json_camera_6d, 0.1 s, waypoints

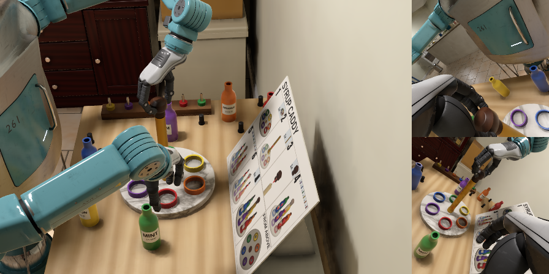R -80 108 1095, 4 77 64, 33 -61 72, 59, tips 15 10 124, 21 84 125, 4 84 125. L -110 -78 1296, 3 77 64, 72 -46 52, 33, tips 14 -21 124, 23 -69 125, 6 -69 125. Base. Camera 1026, -4 -77 -64
{"right": {"position": [-0.080, 0.108, 1.095], "rotation": [-0.942, -0.189, 0.278, 0.334, -0.614, 0.715], "gripper": 0.059, "thumb": [0.015, 0.010, 0.124], "index": [0.021, 0.084, 0.125], "middle": [0.004, 0.084, 0.125]}, "left": {"position": [-0.110, -0.078, 1.296], "rotation": [-0.690, -0.443, 0.573, 0.723, -0.458, 0.517], "gripper": 0.033, "thumb": [0.014, -0.021, 0.124], "index": [0.023, -0.069, 0.125], "middle": [0.006, -0.069, 0.125]}, "base": [0.000, 0.000, 0.000]}

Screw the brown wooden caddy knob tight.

{"right": {"position": [-0.080, 0.107, 1.095], "rotation": [-0.937, -0.197, 0.289, 0.348, -0.609, 0.713], "gripper": 0.059, "thumb": [0.015, 0.010, 0.124], "index": [0.021, 0.084, 0.125], "middle": [0.004, 0.084, 0.125]}, "left": {"position": [-0.108, -0.080, 1.297], "rotation": [-0.610, -0.494, 0.619, 0.791, -0.416, 0.448], "gripper": 0.018, "thumb": [0.015, -0.033, 0.121], "index": [0.022, -0.059, 0.123], "middle": [0.006, -0.061, 0.122]}, "base": [0.000, 0.000, 0.000]}
